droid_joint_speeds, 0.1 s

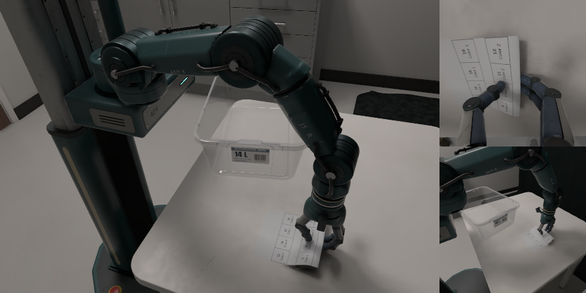R joints 37 -32 70 75 0 36 -5, 560 -119 764, -1 0 -100, 100 0 -1, 21, tips 0 -18 122, 10 17 123, -10 17 124. Torso joints 691. Camera 556 -565 1366, -33 71 -63, 93 37 -7

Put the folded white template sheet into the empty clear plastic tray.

[0.02, -0.02, -0.16, 0.10, 0.00, 0.06, 0.01, 0.67, 0.000, -0.015, 0.000, 0.000, 0.012, 0.000, 0.000, 0.012, 0.000, 0.000]
